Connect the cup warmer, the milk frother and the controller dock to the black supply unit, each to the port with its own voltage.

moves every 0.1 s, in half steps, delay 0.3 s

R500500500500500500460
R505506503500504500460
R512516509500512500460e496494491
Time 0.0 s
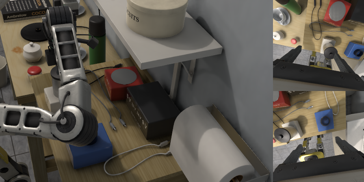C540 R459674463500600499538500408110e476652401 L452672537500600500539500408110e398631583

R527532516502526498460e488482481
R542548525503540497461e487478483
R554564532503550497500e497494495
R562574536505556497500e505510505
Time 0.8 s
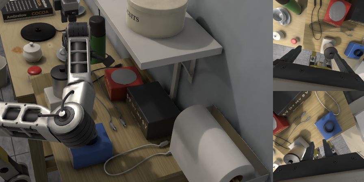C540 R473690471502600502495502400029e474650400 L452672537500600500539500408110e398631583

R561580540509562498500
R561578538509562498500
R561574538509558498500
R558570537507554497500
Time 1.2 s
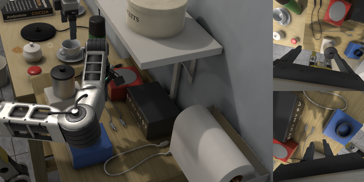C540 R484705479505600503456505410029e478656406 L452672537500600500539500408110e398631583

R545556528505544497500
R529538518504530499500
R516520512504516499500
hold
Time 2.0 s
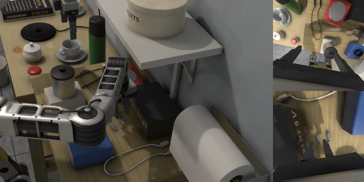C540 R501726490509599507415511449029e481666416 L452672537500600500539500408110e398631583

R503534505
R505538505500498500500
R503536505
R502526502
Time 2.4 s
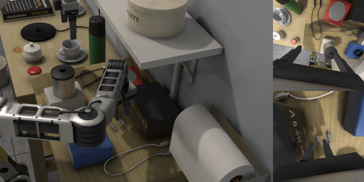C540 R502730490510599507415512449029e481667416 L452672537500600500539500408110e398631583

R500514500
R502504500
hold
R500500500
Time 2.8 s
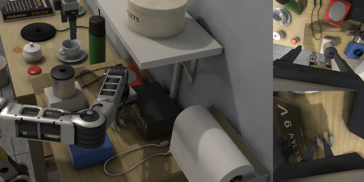C540 R502736491509599507415512448029e482671418 L452672537500600500539500408110e398631583

R498500500500500500471
hold
hold
hold
hold
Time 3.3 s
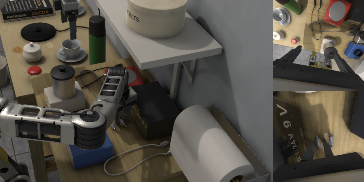C540 R502736491510599507415512448026e482671418 L452672537500600500539500408110e398631583

hold
R500488500 L500500500500500500460
R498474498498498500500 L500500500500500500460
R490452490494492499500 L500500500500500500460
R479434481488484499500 L500500500500500500460
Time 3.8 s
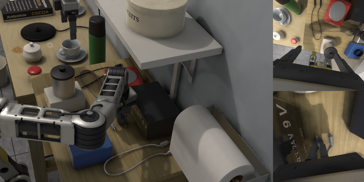C540 R502736491510599507415512448010e482671418 L452672537500600500539500408110e398631583

R469420473478470497500 L500500500500500500468
R461418463470456498500
R451428453465450499500
R440444446463450502500 L498500498
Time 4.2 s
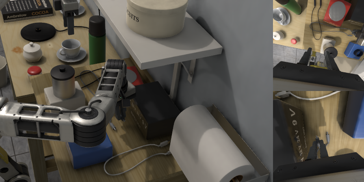C540 R500727489510599503419510443010e481666417 L452672537500600500539500408032e398631583

R431466440462450506500e492458498 L496506489498496502500
R424482437461452510500e488446499 L491516478495492503500
R420492434461454512500e485442503 L483532455493488505500
R416498433463454512500e482440508 L477544434489482506500
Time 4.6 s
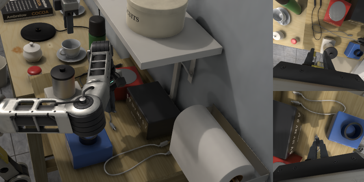C540 R490712479514598484443495418010e480657416 L452672537500600500539500408029e398631583

R416502433463452512500e478436516 L484552415486476509500
R418506433462454514500e482450527 L494552405483474511500
R424520435459456518500e489466543 L511546402483472513500
R429534440459458520500e498490557 L525540401485472513500
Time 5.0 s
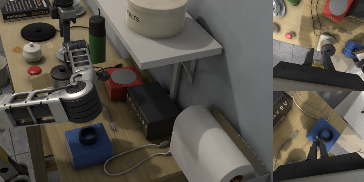C540 R476709467516592465471470409010e477645416 L449677530498600495545497411029e400632582

R438552448463462519500e510520566 L536538399485474513500
R452562459472470516500e514544567 L540536398485476513500
R471564475481482512500 L542534401485474513500
R486560489490492506500 L541534403485474511500
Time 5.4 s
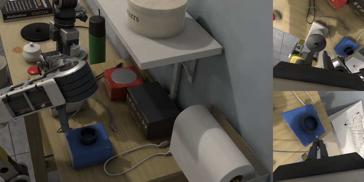C540 R457713452523580445510441420010e475637425 L450688507491598482564492424029e412633574

R495548497 L545536405485474513500
R498534502 L552542411485474513500
R500516502 L563548426484474515500e542548437
R500506500 L570554441486476515500
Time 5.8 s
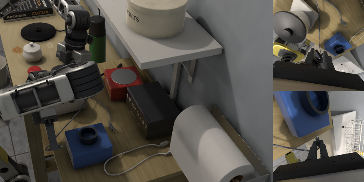C540 R450726445526573436527431433010e478647437 L458696486485594470578492438029e425638560

L568556459489480514500
L557556471492484510500
L536548485495490505500
L515536495498494502500
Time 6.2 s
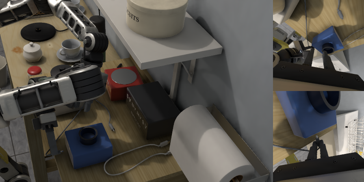C540 R450730446526573436527431433010e478650438 L471706469481588457589497454029e434649546

L506518501
L504506501
hold
hold
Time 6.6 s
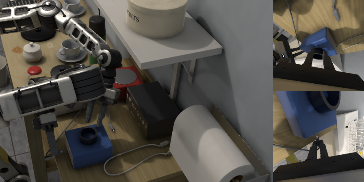C540 R450731445526573436527431433010e478650438 L479716465480585452592501462029e438659540

R504496499500500502500 L500510502
R509492496 L498518502
R513492497 L498522502498502500500
R513496499 L500520502
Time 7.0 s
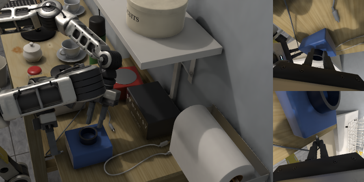C540 R450731445526573436527431433010e478650438 L479717465480585452593500462029e438659540

R514498503 L500518502500500500500
R515500507 L500520502
R517500508
R517502506
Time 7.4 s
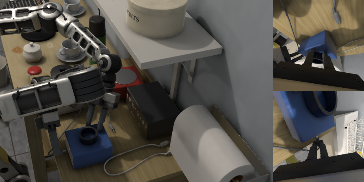C540 R452729445525573436528432433010e479649435 L479720465480585451592500462029e438661541

R517502506
R519500508
R523500509
R525500509 L498522500
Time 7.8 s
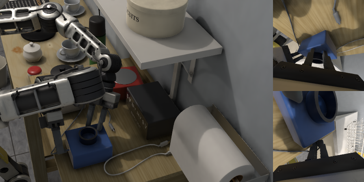C540 R455729446525573436528431433010e479649434 L479720465480585451592499462029e438662541

R519500508
hold
hold
R511500506
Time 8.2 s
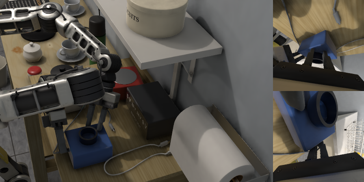C540 R457729447523573435528431433010e479649433 L479720465480585450593499462029e438662541

R505500503
R500500502
R494500501
hold
hold
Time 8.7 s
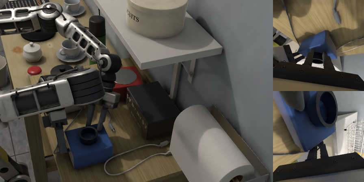C540 R457729447524573436528431433010e479649433 L479720465480585451593499462029e438662541

R494500501500500502519 L500510502
L501498506502502498500
L508478522503504495500
R498496502 L515458544504508489500
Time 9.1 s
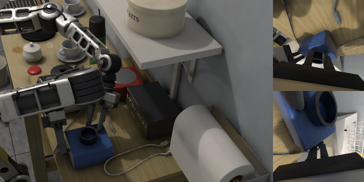C540 R457729447526573436527431433010e479649434 L479720465480584450593500462029e438662541

R497488503 L518458569506514483500
R492476507 L516468589506516481500
R489456512502502500500e490466500 L503478601508518481500e472468565
R486438515505504497500e483452494 L488484604509518479500e463466576
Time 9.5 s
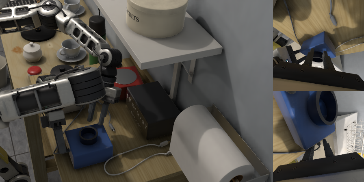C540 R456729447525573436528431433029e479649434 L480716470482586453591497459029e437659543

R490428516512516490500e481446475 L474488601509518479500e456470581
R499428516519528486500 L467490597510520482500
R517448524524534485500 L465490595510520482500
R534474532526538485500 L465492595510518482500
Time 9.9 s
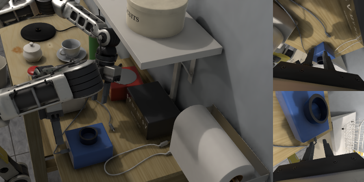C540 R454720449525574437526432431029e476642434 L481710491490591459584486448029e431652558

R549492539526538485500 L461488596510518482500
R558500545526538485500 L456486593510520482500e426484566
R568504554528544484500 L447482585510520482500e421486561
R577504562530550482500 L438480577512520484500e416488556
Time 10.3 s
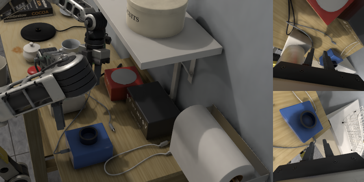C540 R457709454519581445502444417029e473635425 L474708512498594467573478435029e419648575

R580510564532552482500 L432478561512518484500
R579520562532552482500 L432480543509516486500
R572536556532554484500e510522508 L447484527508512491500
R564552553531554488500e512528511 L466490517505506497500
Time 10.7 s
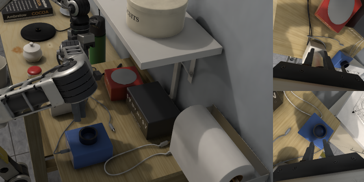C540 R471709466513590458468463413029e474636422 L463704530507596474559475424029e402645588

R553564546528552492500 L484496507502502498500
R543566538526546493500
R529552529519534496500
R517534518513520499500
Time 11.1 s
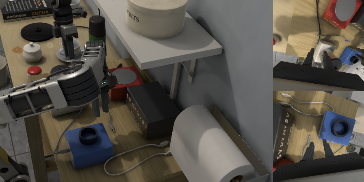C540 R485714477510596473436485425029e476641424 L452701537513597478551475418029e388645595

R507516508506508499500 L500500500
R502506502502502498500
hold
hold
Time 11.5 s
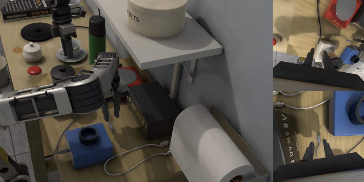C540 R493727485507599487415499447029e479648425 L451701537513597478550475417029e388645595

R498508498500504500500
R497518495500508500500
R495532493500510500500
R495540493500510500500
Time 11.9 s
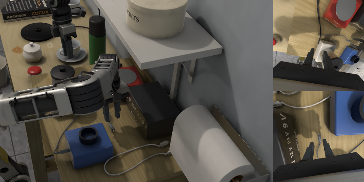C540 R493727485507599488415500448029e479649425 L450701537513597478550475417029e388645595

R499536496500508500500
R500526500
R500514502
hold
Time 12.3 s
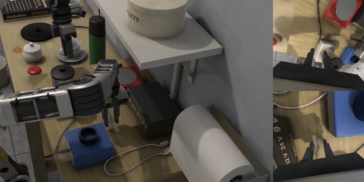C540 R493733484506599487411500454029e480651425 L451701537513597478550475417029e388645595

hold
R500500500
R500500500500500500470
hold
hold
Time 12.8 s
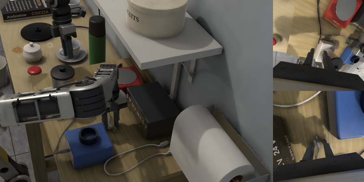C540 R493737484506599487411500455029e480653426 L451701537513597478550475417029e388645595

hold
hold
hold
R500490500500498500500
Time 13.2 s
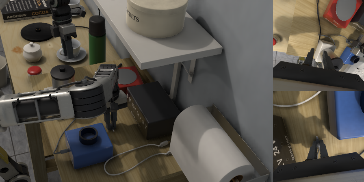C540 R493737484506599487410500455010e480653426 L451701537513597478550475417029e388645595

R502478500500494500500
R507466497500480500500
R512462492502462502500
R517468487502450502500
R518480483502442502500e496490471
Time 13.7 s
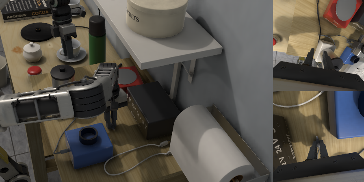C540 R493735484507599487411500454010e480652425 L451701537513597478550475417029e388645595

R518488483502440502500
R518490483502438502500
R518492481500438502500
R520490482500438500500
